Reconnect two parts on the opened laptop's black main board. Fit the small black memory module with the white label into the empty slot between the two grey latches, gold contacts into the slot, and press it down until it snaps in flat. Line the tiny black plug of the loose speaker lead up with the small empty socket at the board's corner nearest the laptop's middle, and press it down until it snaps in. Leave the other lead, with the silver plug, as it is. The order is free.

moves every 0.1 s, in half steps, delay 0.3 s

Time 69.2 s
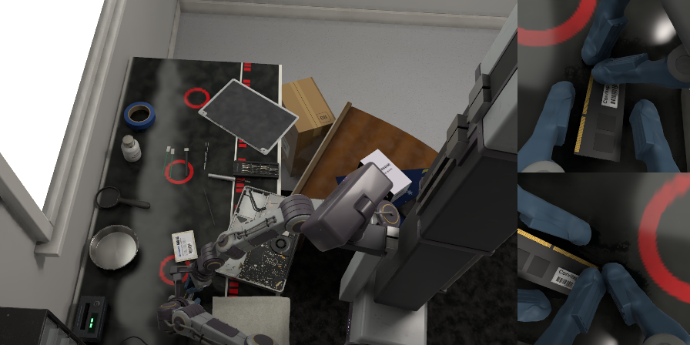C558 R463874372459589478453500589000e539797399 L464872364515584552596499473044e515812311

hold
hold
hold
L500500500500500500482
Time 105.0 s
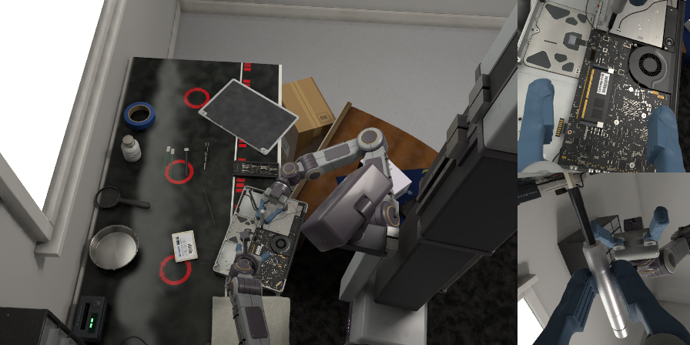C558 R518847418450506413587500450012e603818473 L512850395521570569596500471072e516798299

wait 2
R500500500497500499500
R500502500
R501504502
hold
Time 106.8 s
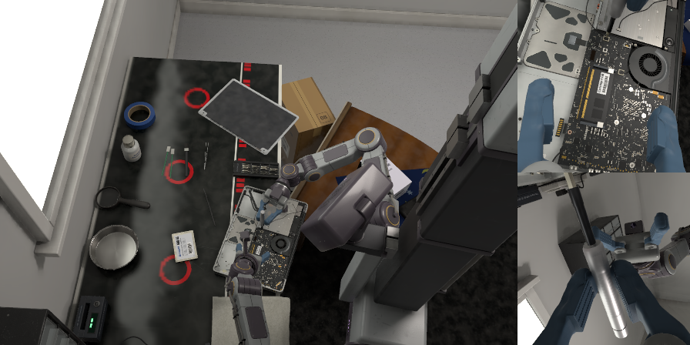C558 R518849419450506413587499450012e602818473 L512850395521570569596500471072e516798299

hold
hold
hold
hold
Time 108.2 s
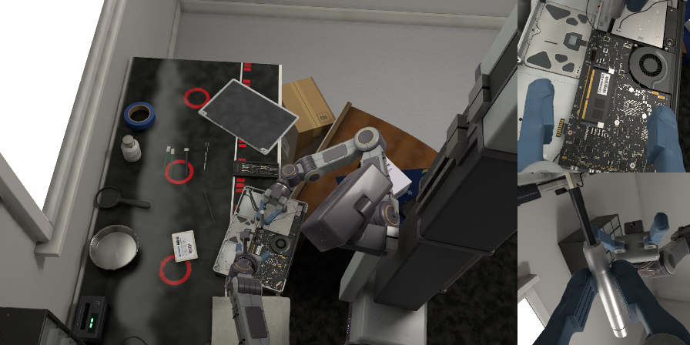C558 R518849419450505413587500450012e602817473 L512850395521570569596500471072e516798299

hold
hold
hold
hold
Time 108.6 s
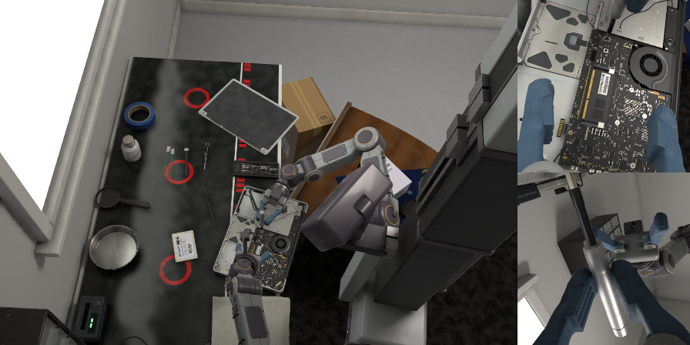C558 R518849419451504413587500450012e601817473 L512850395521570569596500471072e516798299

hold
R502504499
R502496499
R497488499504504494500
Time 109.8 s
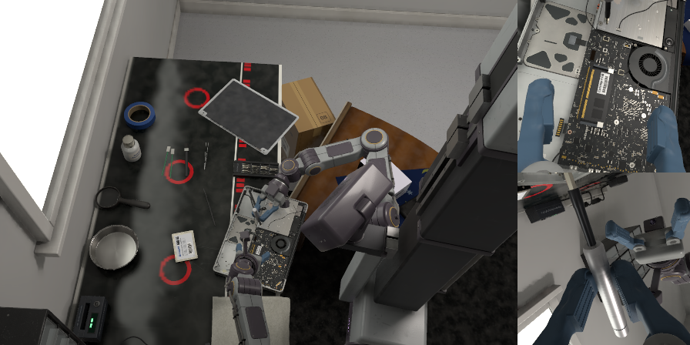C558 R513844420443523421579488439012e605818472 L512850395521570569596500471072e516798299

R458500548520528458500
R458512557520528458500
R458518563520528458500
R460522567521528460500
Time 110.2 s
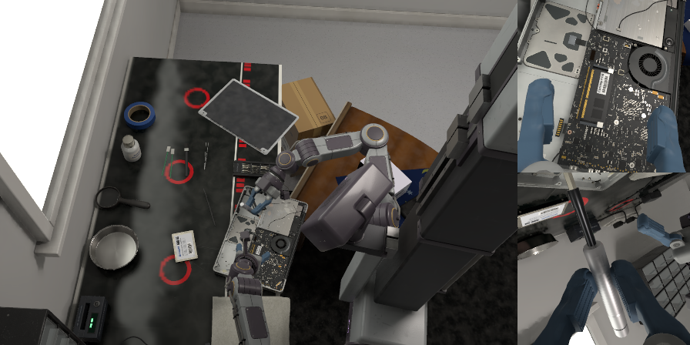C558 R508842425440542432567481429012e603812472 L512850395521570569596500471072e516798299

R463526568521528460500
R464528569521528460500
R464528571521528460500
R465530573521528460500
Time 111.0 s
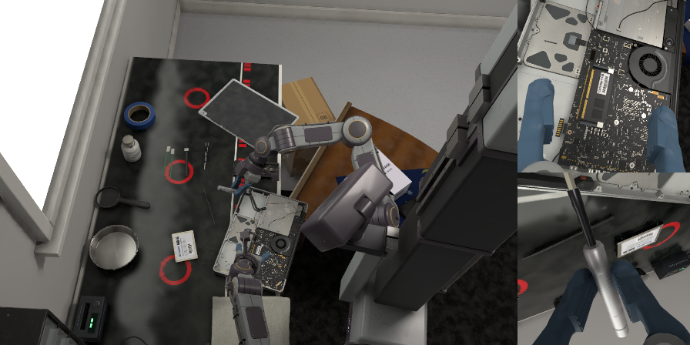C558 R496849446451578461533475409012e584793465 L512850395520570569596500471072e516798299

R477534579521528460500
R478536578523528459500
R481540575521526460500
R485548558520524462500
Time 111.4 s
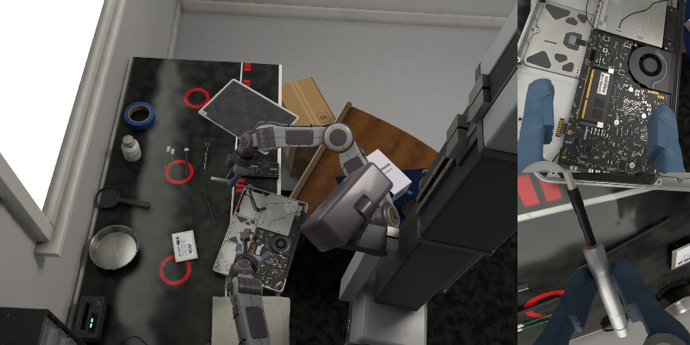C558 R491855459468592478511481402012e567789455 L512850395520570569596500471072e516798299

R490558542519522465500
R496568526517520466500
R499570518516520468500
R500552509512514477500
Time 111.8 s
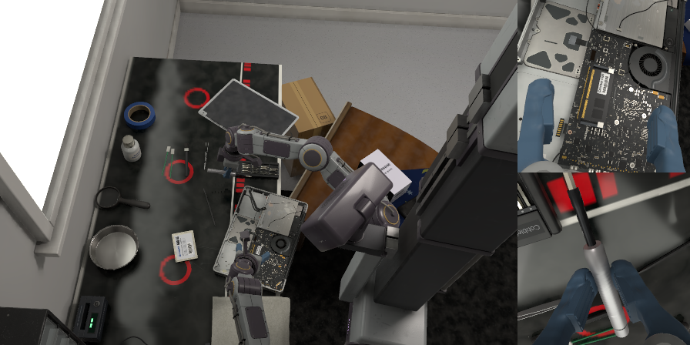C558 R489862470486599491494490401012e551797444 L512850395520570569596500471072e516798299

R500532504
hold
hold
hold
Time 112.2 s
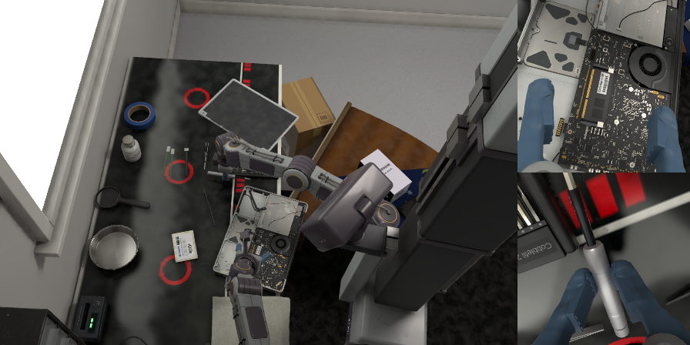C558 R489870472499600498484498401012e544808438 L512850395521570569596500471072e516798299

R500500500
R500500500
R500506500502498499500
R499512503
R499518503
R501518502
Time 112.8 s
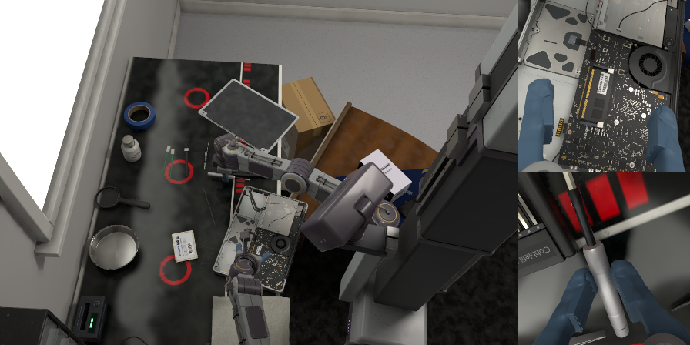C558 R489871472500600499484499401012e543811437 L512850395521570569596500471072e516798299

R500514500
R500508500502500499515
R500504500500500500512
hold
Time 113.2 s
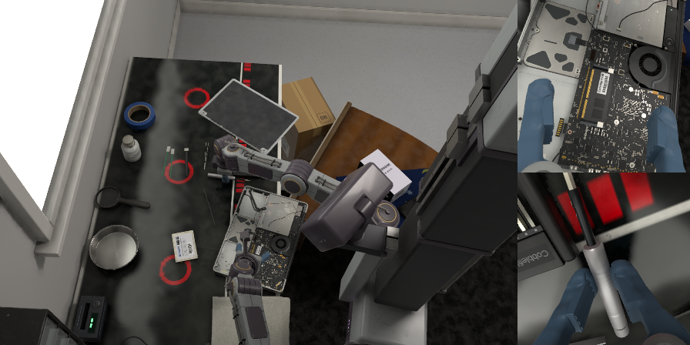C558 R489873472500600500485500401012e543812437 L512850395521570569596500471072e516798299

R500500500500500500500
R500500500
hold
hold
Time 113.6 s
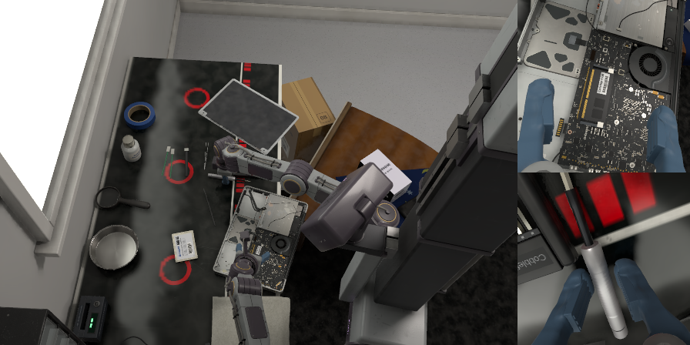C558 R489874472500600500485500401024e543813437 L512850395521570569596500471072e516798299

hold
R500484500
R501468497
R505456491498490505500
R509454485493478510500
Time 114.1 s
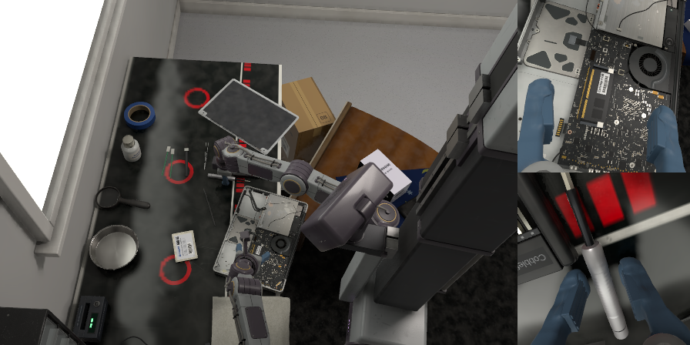C558 R489874472500600500485500401024e543812437 L512850395521570569596500471072e516798299

R513456476491466513500
R515460469489458514485
R518464463487454515500
R520472458487452515500
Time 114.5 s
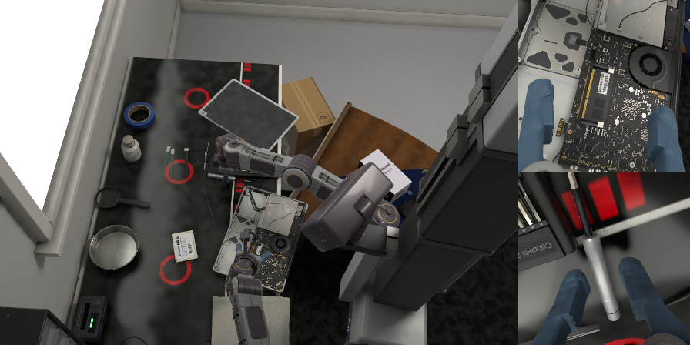C558 R490867470496600498493498400024e545803439 L512850395521570569596500471072e516798299

R523480454486452517500
R526488451486452517500
R529494447486452517500
R530498445485450516500
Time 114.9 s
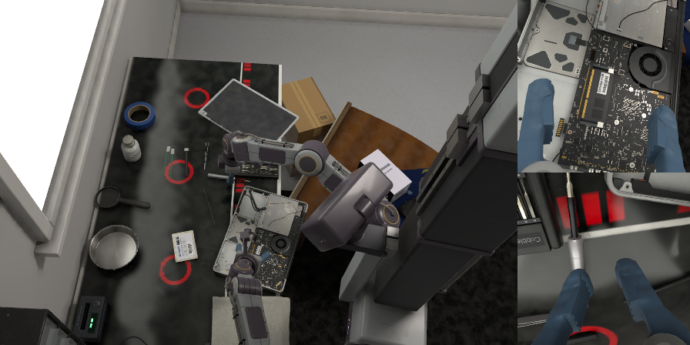C558 R492863465491599491515492401015e551795443 L512850395521570569596500471072e516798299

R532500444485450516500
R532502444485452516500
R532502444486452517500
R532502444486452517500
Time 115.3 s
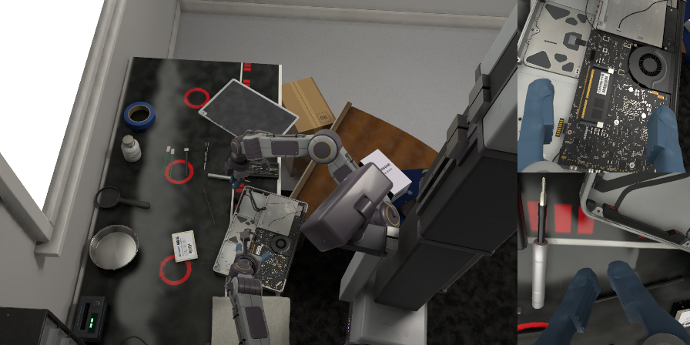C558 R497862456485597480544488411008e562788450 L512850395521570569596500471072e516798299

R532502446486452517500
R532500446485452516500
R532500446485452516500
R532502446487452515500
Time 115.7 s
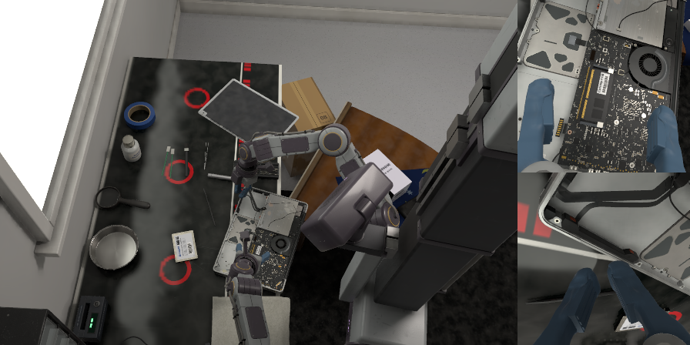C558 R502862448483594469566488426008e568787455 L512850395521570569596500471072e516798299

R532502446487452515500
R533502447485452516500
R533504447485452516500
R530504451486452517500
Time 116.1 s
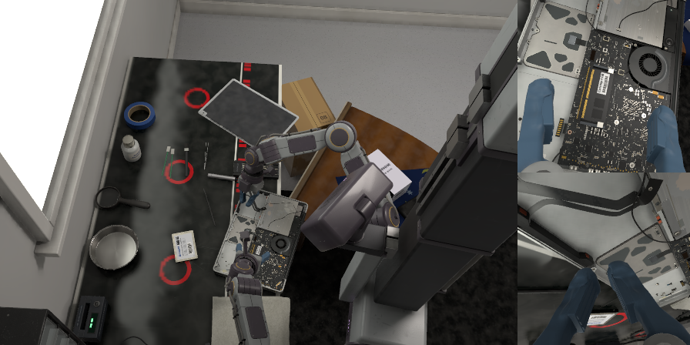C558 R507862439485590459584490447008e572787457 L512850395521570569596500471072e516798299

R524512461487456515500
R518518472489460514500
R510526484490464511500
R506530493492468510500
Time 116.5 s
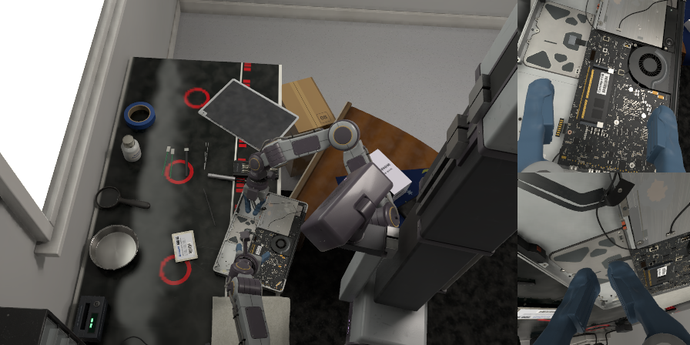C558 R511863432488586450594494467008e574787458 L512850395521570569596500471072e516798299

R504524498493478508500
hold
R500506500
hold
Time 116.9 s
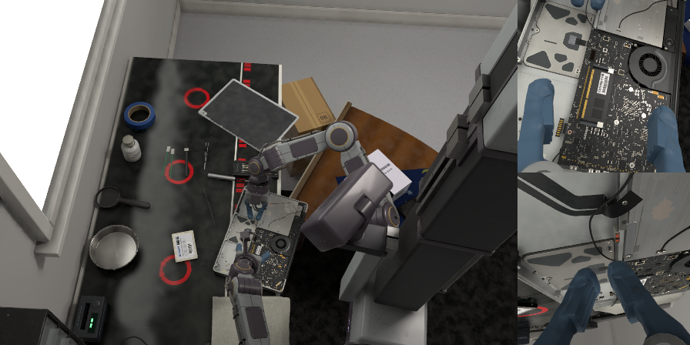C558 R513867430494582443599499488008e572790459 L512850395521570569596500471072e516798299

hold
hold
R500504500
R500508500502500499500
R498512501
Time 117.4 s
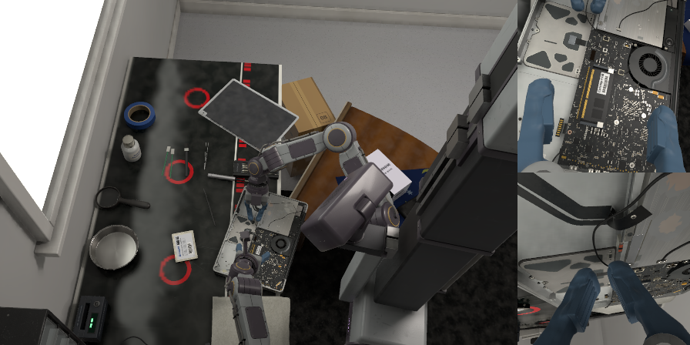C558 R513868430494581442599500490008e572791459 L512850395521570569596500471072e516798299

R498512501
R498510501
R500508500
hold
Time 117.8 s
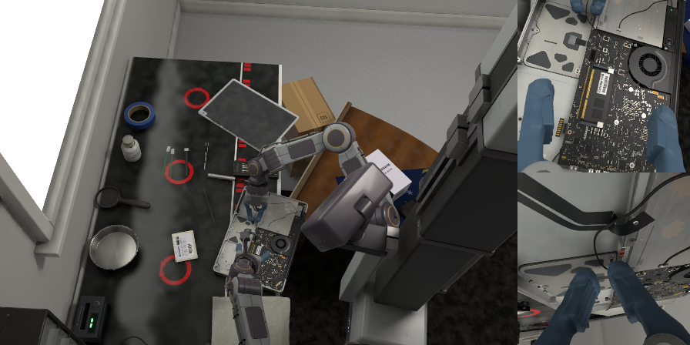C558 R513869430494582443599500490008e571791459 L512850395521570569596500471072e516798299

hold
hold
R502502499500500500492
hold
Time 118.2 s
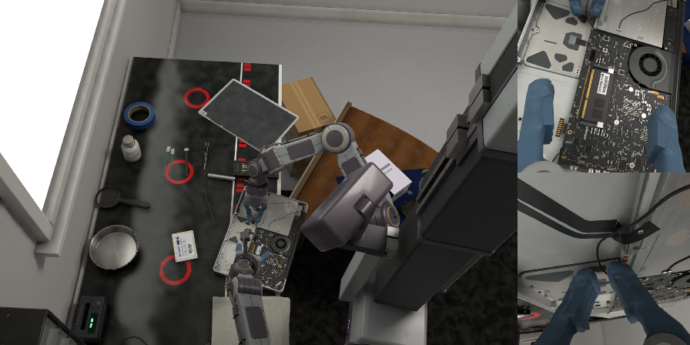C558 R513870430494582443599500490008e571792459 L512850395521570569596500471072e516798299

hold
hold
hold
hold
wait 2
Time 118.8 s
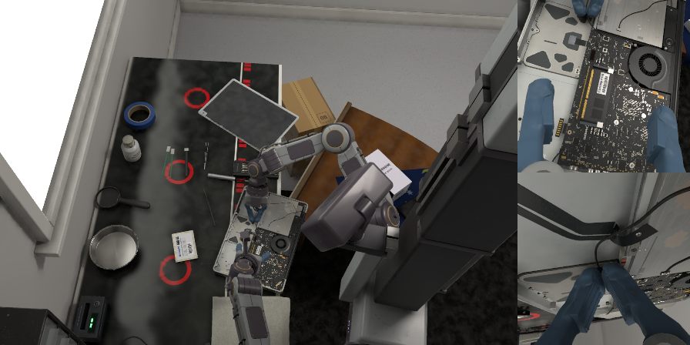C558 R513870430494582443599500490000e571792459 L512850395521570569596500471072e516798299

R500496500
R499492498498500501500
R499490498
R500488500
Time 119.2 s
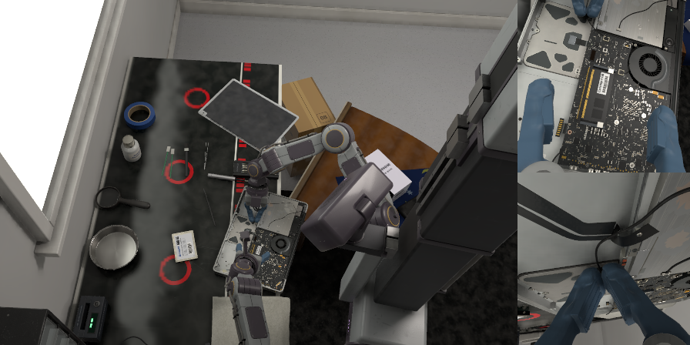C558 R513870430494582443599500490000e571792459 L512850395521570569596500471072e516798299

hold
hold
hold
hold
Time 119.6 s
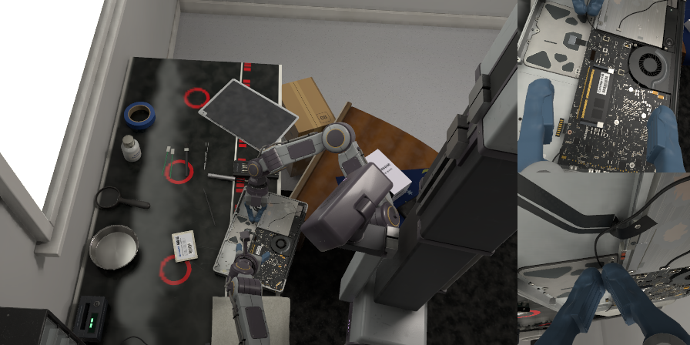C558 R513869429494581442599500490000e571791459 L512850395521570569596500471072e516798299

R504494494515502495500 L497494488
R508490490530506493500 L492488477
R511490486542508492500 L489482466
R513492485549510491500 L487480462
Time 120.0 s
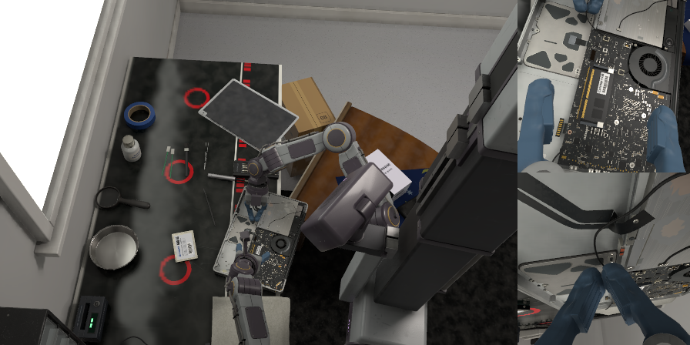C558 R513869429494581442599500490000e571791459 L512850395521570569596500471072e516798299

R516496486550510490500 L487480462
R516498486552510489500 L487480462
R516500486551510487500 L486480460
R516502486551510487500 L486478460
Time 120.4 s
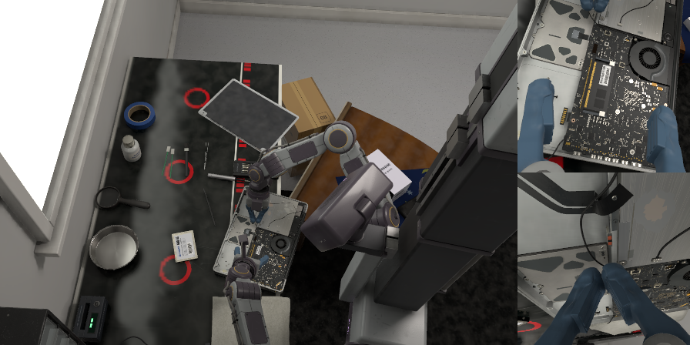C558 R515867427496592461599498485000e570782452 L510847390520570569596500471072e517796294

R516502486550510490500 L486478460
R518500485550508490500 L487480462
R518500485550508490500 L487480462
R515502484552510489500 L487480462
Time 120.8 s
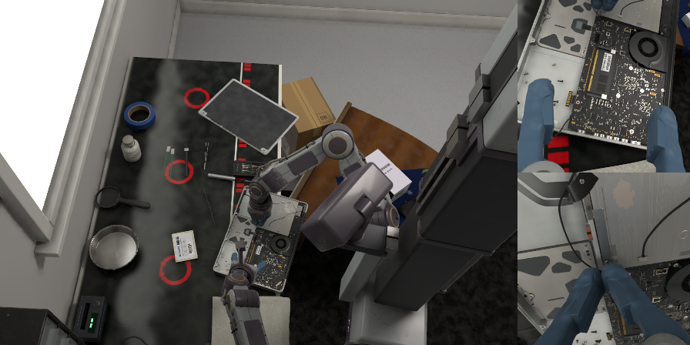C558 R517867425500599487598497479000e565776441 L508844384520570569596500472072e518795288

R515506484552510489500 L487480462
R515508484548510489500 L485480463
R512508488536506492500 L490484474
hold
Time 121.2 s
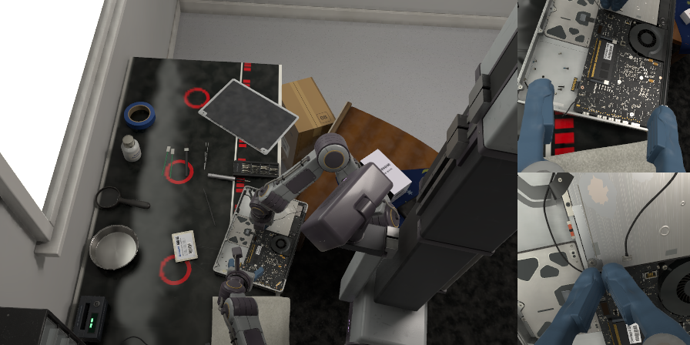C558 R520867423506599514596498474000e558773427 L506841378520570569596500471072e520793283

hold
hold
hold
L499500498
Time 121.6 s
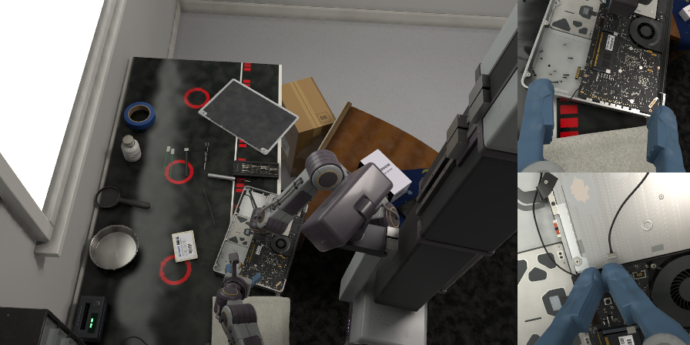C558 R521869421510594532595500470000e554773418 L505839374521570569596500471072e521793281

hold
R503500501500502500500
R503502501
hold
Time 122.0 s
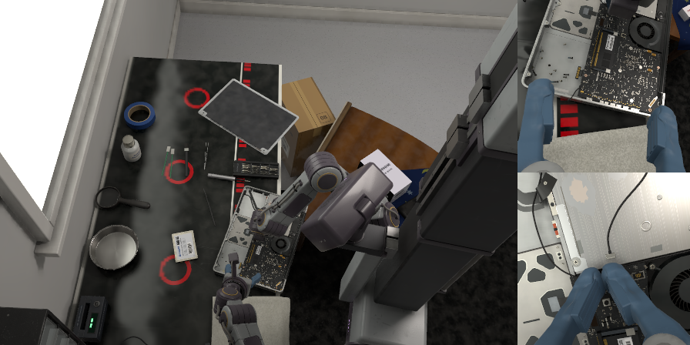C558 R521869421510594533595500470000e554774418 L505839374521570569596500471072e521792281

R502504499
R502510499
R502516499
R500516500
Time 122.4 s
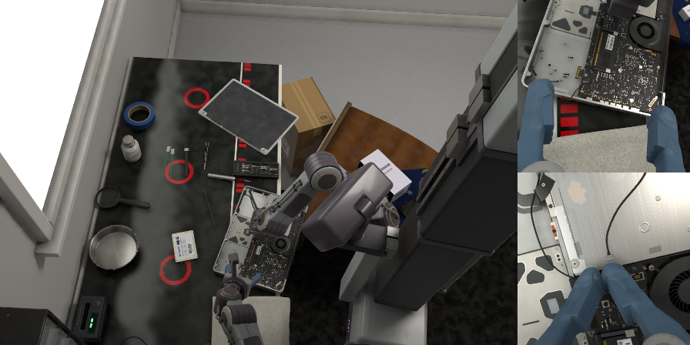C558 R522869421510594533595500470000e554774418 L505839373521570569596500471072e521792281

hold
hold
hold
R500518500
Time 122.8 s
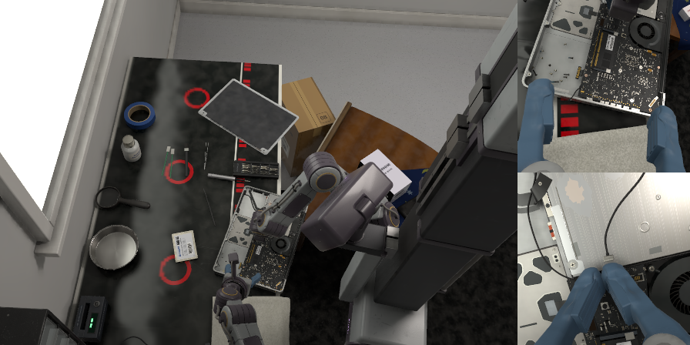C558 R522870421510594533595500469000e554774418 L505839374521570569596500471072e521792281

R500522500
R500522500507500497500
R500522500515500493500
R500520500522500490500
R501500497500500500514
R501500497498500501505
hold
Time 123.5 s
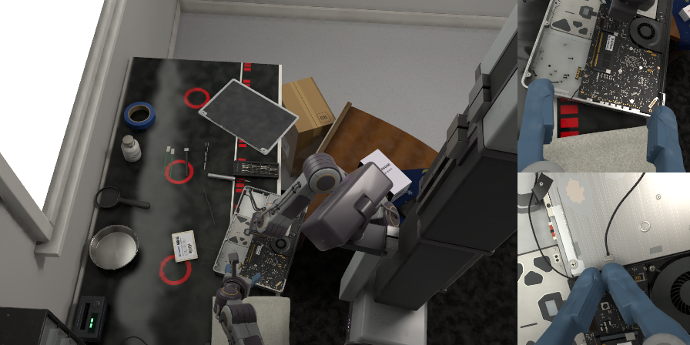C558 R522870421512592537595500469000e552775415 L505839374521570569596500471072e521793281

hold
hold
hold
R498494501496500500508
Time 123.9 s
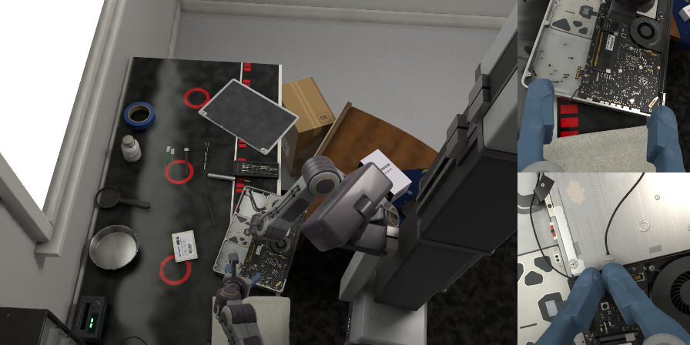C558 R522870421511592537595501469000e553775415 L504839374521570569596500471072e521793281

R496488502490498502500
R492484506478496506500 L500502500
R487486510466492507500
R484490514456490509500
R485496516451490509500
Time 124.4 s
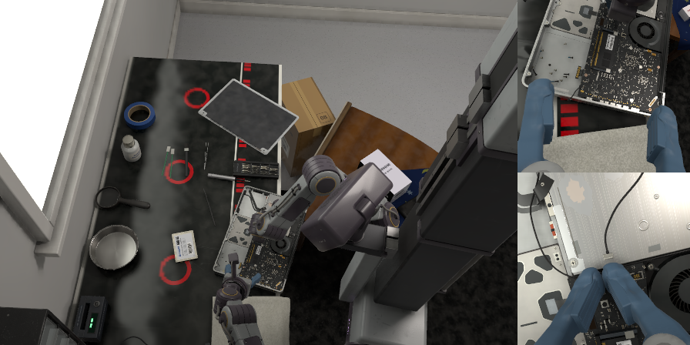C558 R521869421511593534595500469005e554773418 L505839373521570569596500471072e521792281

R485500516450490510500
R484502514448490511500
R484502514449490513500
R484502514449490513500
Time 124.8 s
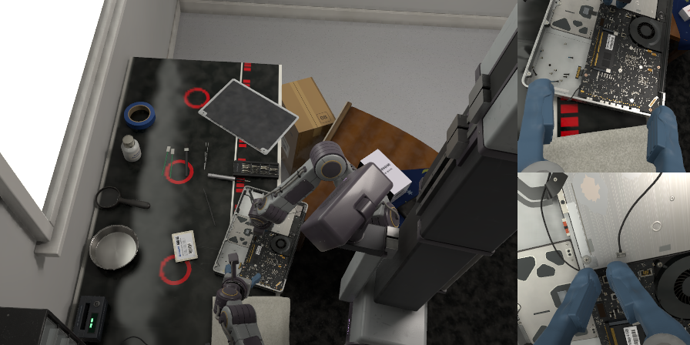C558 R519867423506599513597498474006e560773431 L504839374521570569596500471072e521793281

R484502514449490513500
R484502514448490511500
R484500514448490511500
R485502516448490511500
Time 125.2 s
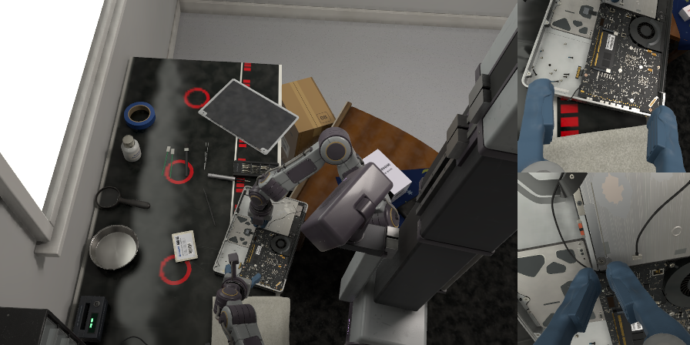C558 R517867425500599486598497480006e566777445 L505839374521570569596500471072e521793281

R484504518448490511500
R484508518452492511500
R489506514464494508500
hold
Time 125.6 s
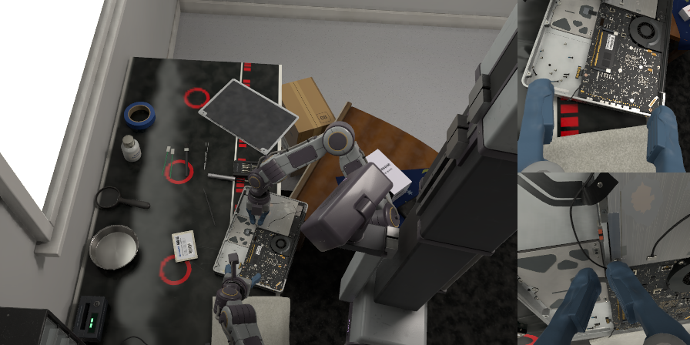C558 R514867427496591459599498487006e570785454 L504839374521570569596500471072e521793281

R497502503
hold
hold
hold
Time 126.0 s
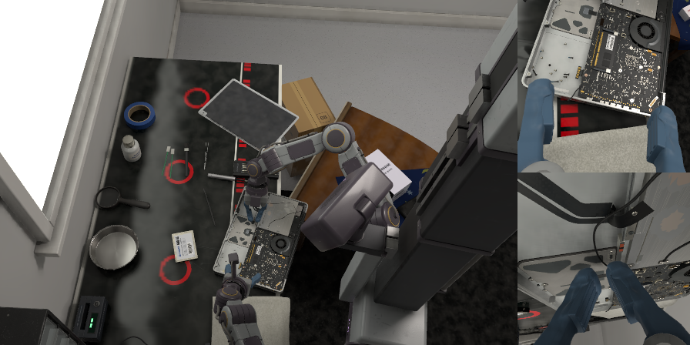C558 R513868429495582443600499490006e571791458 L505839374521570569596500471072e521793281

hold
R501504502
R501510502501500502500
R501514502
R500514500
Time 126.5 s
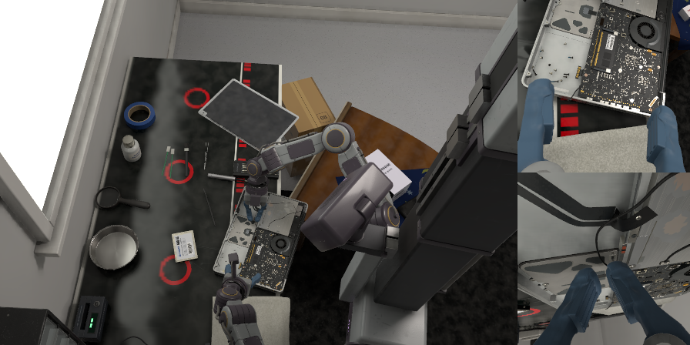C558 R513868429495581442600500490006e571791458 L505839374521570569596500471072e521793281

R500514500
R500512500
R500500500
hold
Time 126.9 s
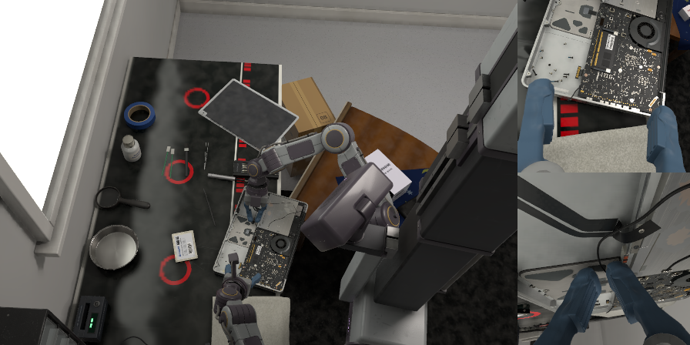C558 R513870430494581442600500490006e570792459 L505839374521570569596500471072e521793281

hold
hold
hold
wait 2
R500500500500500500494
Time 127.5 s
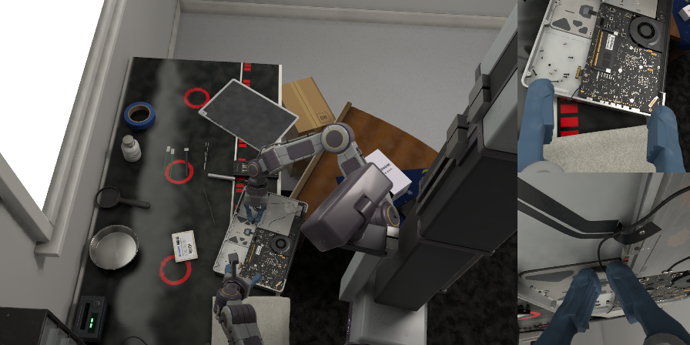C558 R513870430494581442600500490006e570792459 L505839374521570569596500471072e521793281

hold
hold
hold
hold
hold
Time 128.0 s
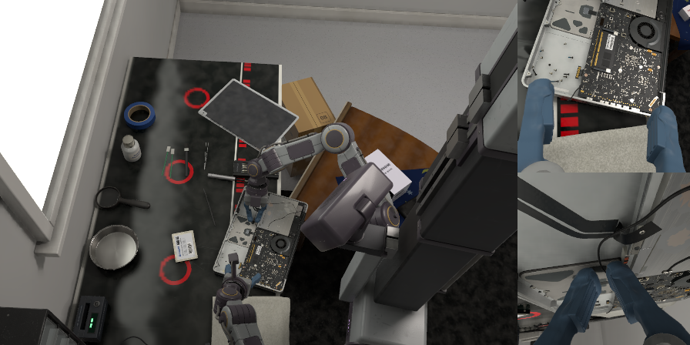C558 R513870430494581442600500490005e570792459 L505839374521570569596500471072e521793281

hold
R500500500500502500508
hold
hold
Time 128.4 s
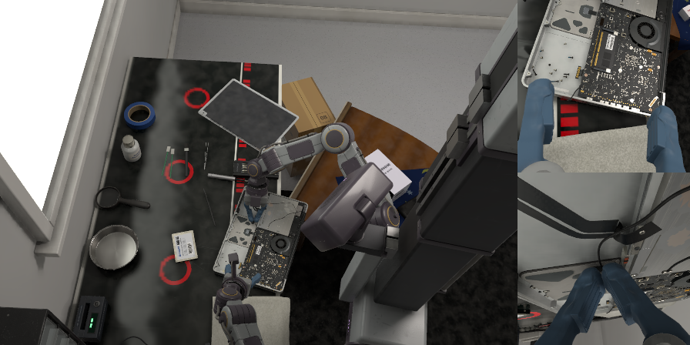C558 R513870430494581442600500490000e570792459 L505839374521570569596500471072e521793281

hold
R500502500
R500504500
R500508500
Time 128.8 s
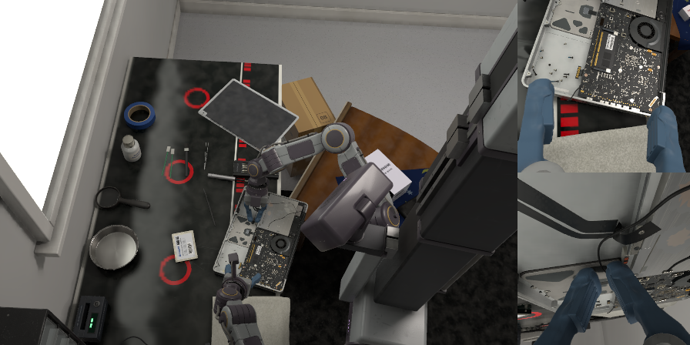C558 R513870430494581442599500489006e571792459 L505839374521570569596500471072e521793281

R502510499
hold
hold
hold
R501508497
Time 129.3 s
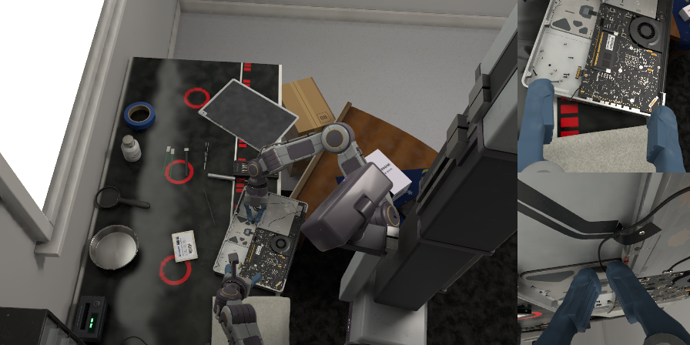C558 R512871430494581442599500489006e570792459 L504839374521570569596500471072e521793281

hold
R501508497500500500495
hold
R499508498
hold
R497506499
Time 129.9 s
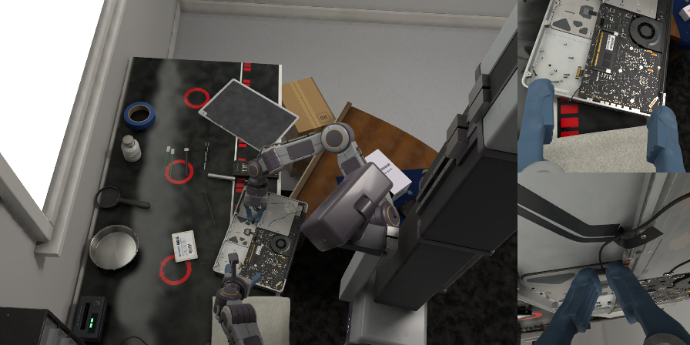C558 R512871430494581442599500489006e571792459 L504839374521570569596500471072e521793281

R497506499500500500500
hold
hold
hold
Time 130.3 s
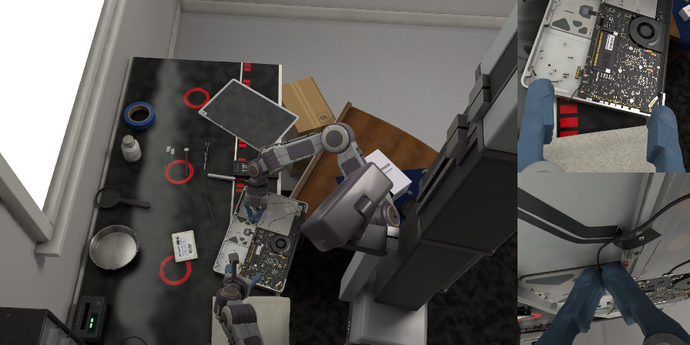C558 R513871430494581442599500490000e570792459 L505839374521570569596500471072e521793281

hold
hold
R499502498
R499500498
